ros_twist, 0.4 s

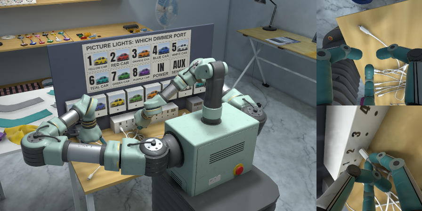R 619 -12 42, 64 7 -76, -76 13 -63, 15, tips 0 28 101, 9 4 147, -8 4 147. L 407 304 108, 0 0 -100, 97 26 0, 28, tips 0 22 133, 19 -11 132, -19 -11 132. Base. Camera -667 623 924, 76 -45 -47, -51 -86 0

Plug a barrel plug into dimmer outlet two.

right_twist: {linear: {x: 0.013, y: -0.002, z: -0.002}, angular: {x: 0.00, y: 0.00, z: 0.00}}
right_gripper: {position: 0.001}
right_thumb: {thumb_x: 0.000, thumb_y: 0.000, thumb_z: 0.000}
right_index: {index_x: 0.014, index_y: 0.004, index_z: 0.009}
right_middle: {middle_x: -0.016, middle_y: 0.006, middle_z: 0.010}
left_twist: {linear: {x: -0.001, y: 0.000, z: 0.000}, angular: {x: 0.00, y: 0.00, z: 0.00}}
left_gripper: {position: 0.028}
left_thumb: {thumb_x: 0.000, thumb_y: 0.000, thumb_z: 0.000}
left_index: {index_x: 0.000, index_y: 0.000, index_z: 0.000}
left_middle: {middle_x: 0.000, middle_y: 0.000, middle_z: 0.000}
cmd_vel: {linear: {x: 0.000, y: 0.000}, angular: {z: 0.000}}
